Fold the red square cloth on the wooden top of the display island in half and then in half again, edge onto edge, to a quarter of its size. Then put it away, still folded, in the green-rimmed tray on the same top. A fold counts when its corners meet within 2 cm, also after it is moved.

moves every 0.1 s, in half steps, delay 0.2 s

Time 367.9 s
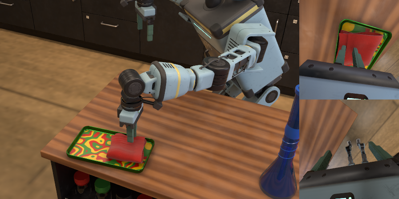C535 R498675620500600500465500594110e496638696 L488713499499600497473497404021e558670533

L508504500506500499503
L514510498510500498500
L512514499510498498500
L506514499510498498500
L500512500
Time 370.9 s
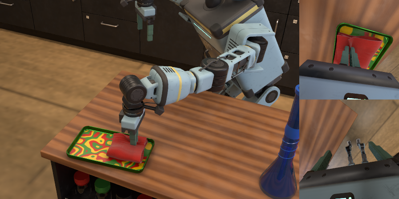C535 R498675620500600500465500594110e496638696 L490716498500600500473500404005e557671534

L500498498498500500500
hold
L500500500
hold
hold
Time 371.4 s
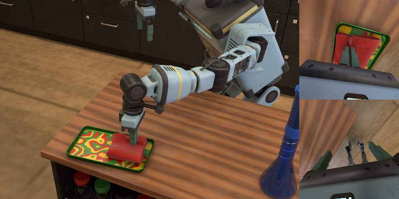C535 R498675620500600500465500594110e496638696 L490715497500600498473498404005e558670533

L500500500
L500500502500498502500
L500498506497498503500
L502498508492500502500
L501498512488500503500
L502498516486500503500
L504498517485500504500e532504481
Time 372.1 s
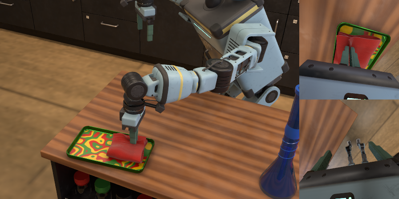C535 R498675620500600500465500594110e496638696 L490715498499600494473494404005e563670530

L503500514487500505500
L502502508493500504500
hold
hold
hold
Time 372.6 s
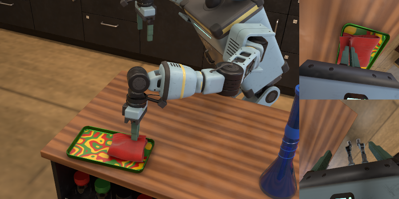C535 R498675620500600500465500594110e496638696 L491715501495598483474482405005e568671526

L501498504501502498500
L502496508503502497500
L502496508506500499500
L502498508506500499505
L501498506
L501498506500500500510
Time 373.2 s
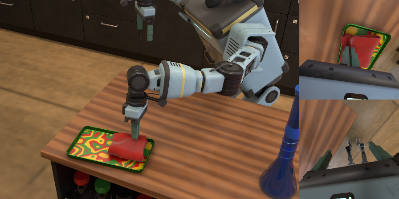C535 R498675620500600500465500594110e496638696 L491714502496599485473485405005e568670527

L503498505
L503496503500500500506
L501492504
L501488504
L500482502
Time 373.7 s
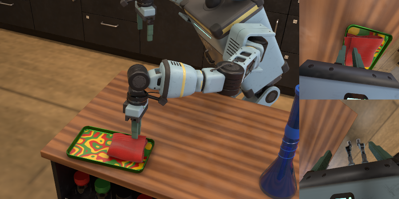C535 R498675620500600500465500594110e496638696 L492714504497599486473486405021e568670526

L500478498
L497476497
L497476497500500500503
L498482499
hold
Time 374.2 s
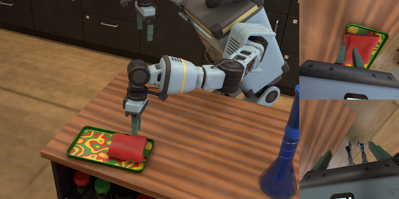C535 R498675620500600500465500594110e496638696 L492709504497599487473486405021e568668527

hold
hold
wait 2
L514512490510500498500
L525524483521500495500
L526530481527498493500e495506503
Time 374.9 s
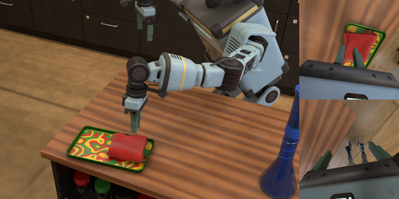C535 R498675620500600500465500594110e496638696 L492707504497599487473487405024e567667527

L517530487525498494500
L511524493519500495500
L506522499514500497500
L502516500508500498500
L500512500
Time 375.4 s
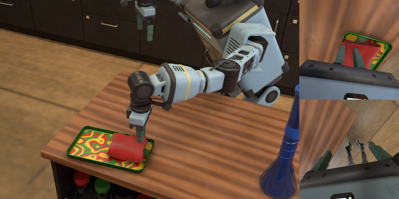C535 R498675620500600500465500594110e496638696 L497714501502600509473509404024e564669529

L500508500
L500506500
L500504500
hold
hold
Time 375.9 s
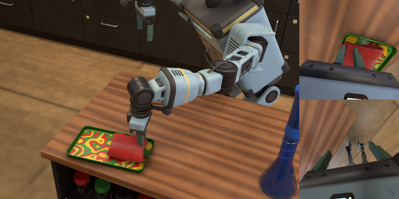C535 R498675620500600500465500594110e496638696 L497716501502599511473511404024e564670529

L500504498498500499500
L499504494
L498504492
L498502492498500500500
L498502492496500501500
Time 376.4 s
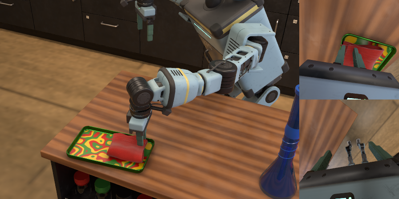C535 R498675620500600500465500594110e496638696 L496717500503600510473510404023e563670530

L498502490
hold
hold
hold
L502504500496500501500
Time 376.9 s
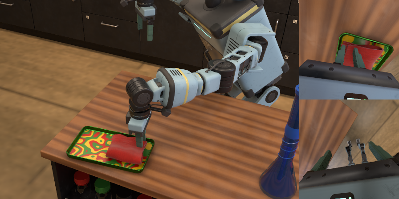C535 R498675620500600500465500594110e496638696 L496717498502600508473508404023e562670530

L502504500492500502496
L501504498492500502500
L499504496494502501497
L499502496
L499502496498500500496
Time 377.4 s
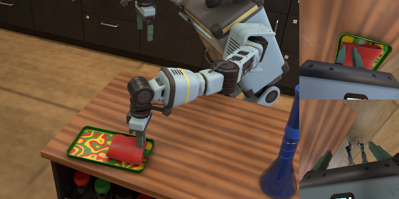C535 R498675620500600500465500594110e496638696 L496717498501600503473503404017e565670528

L499502496496498501500
L499502496496500501500
hold
L500502498498500500500
hold
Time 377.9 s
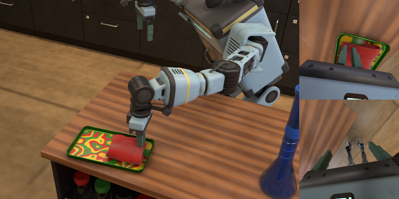C535 R498675620500600500465500594110e496638696 L496717497500600500473500404014e566670528

hold
L497500497500500500496
L497498497500500502490
L499496496500500500496
L501498496500500500495
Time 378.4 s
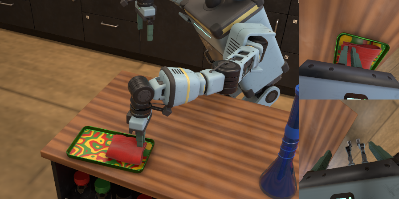C535 R498675620500600500465500594110e496638696 L496717497499600500473500404006e566669528

L499498496498500500500
L499498496
L500500498498500500500
hold
hold
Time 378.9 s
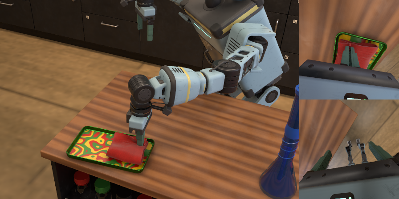C535 R498675620500600500465500594110e496638696 L495716496499600499473498404003e566669528

hold
L500498500498500499500
L498494500494500500500
L499492504490500502500
L502494510486500503500
L503496514485500504500
